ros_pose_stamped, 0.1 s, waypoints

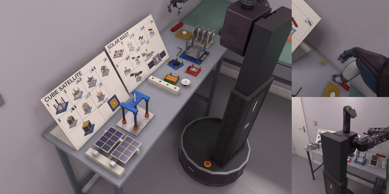R 536 -28 238, 2 0 -100, 97 26 2, 46, tips 13 10 105, 20 69 105, 5 69 105, -8 33 56, -18 33 50. Base. Camera -536 1179 1099, 52 -47 -71, -67 -74 0
pose: {position: {x: 0.5361, y: -0.0285, z: 0.2375}, orientation: {x: 0.608, y: 0.794, z: 0.005, w: 0.008}}
gripper: {position: 0.0463}
thumb: {thumb_x: 0.0127, thumb_y: 0.0100, thumb_z: 0.1046}
index: {index_x: 0.0205, index_y: 0.0691, index_z: 0.1053}
middle: {middle_x: 0.0050, middle_y: 0.0689, middle_z: 0.1054}
ring: {ring_x: -0.0083, ring_y: 0.0334, ring_z: 0.0556}
little: {little_x: -0.0180, little_y: 0.0330, little_z: 0.0497}
base: {forward: 0.0000, left: 0.0000, turn_left: 0.000}

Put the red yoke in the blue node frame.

pose: {position: {x: 0.5381, y: -0.0303, z: 0.2359}, orientation: {x: 0.608, y: 0.794, z: 0.005, w: 0.008}}
gripper: {position: 0.0449}
thumb: {thumb_x: 0.0127, thumb_y: 0.0110, thumb_z: 0.1045}
index: {index_x: 0.0195, index_y: 0.0680, index_z: 0.1054}
middle: {middle_x: 0.0050, middle_y: 0.0679, middle_z: 0.1054}
ring: {ring_x: -0.0083, ring_y: 0.0335, ring_z: 0.0557}
little: {little_x: -0.0178, little_y: 0.0330, little_z: 0.0497}
base: {forward: 0.0002, left: -0.0004, turn_left: 0.000}
